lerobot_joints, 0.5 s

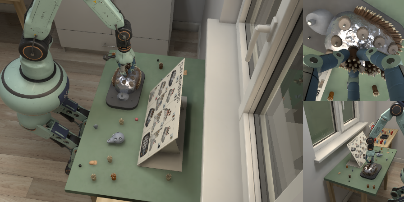R joints -12 12 127 -4 32 -70, 341 76 120, 0 0 -100, 8 100 0, 13, tips 0 -15 146, 13 7 147, -12 7 146. Torso joints 205. Base. Camera 583 -963 1210, -7 62 -78, 99 13 2
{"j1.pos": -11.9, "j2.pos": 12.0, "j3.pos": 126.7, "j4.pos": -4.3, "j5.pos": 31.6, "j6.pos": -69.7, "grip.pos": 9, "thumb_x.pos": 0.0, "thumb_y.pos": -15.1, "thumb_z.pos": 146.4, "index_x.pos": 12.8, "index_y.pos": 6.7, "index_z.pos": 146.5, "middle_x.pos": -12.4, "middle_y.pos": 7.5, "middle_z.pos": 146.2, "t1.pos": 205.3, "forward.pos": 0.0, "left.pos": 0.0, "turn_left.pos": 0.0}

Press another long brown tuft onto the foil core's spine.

{"j1.pos": -11.9, "j2.pos": 13.0, "j3.pos": 126.8, "j4.pos": -4.5, "j5.pos": 30.3, "j6.pos": -69.6, "grip.pos": 0, "thumb_x.pos": 0.0, "thumb_y.pos": -1.1, "thumb_z.pos": 138.9, "index_x.pos": -6.3, "index_y.pos": -3.1, "index_z.pos": 135.1, "middle_x.pos": 4.5, "middle_y.pos": -3.0, "middle_z.pos": 135.2, "t1.pos": 205.3, "forward.pos": 0.0, "left.pos": 0.0, "turn_left.pos": 0.0}
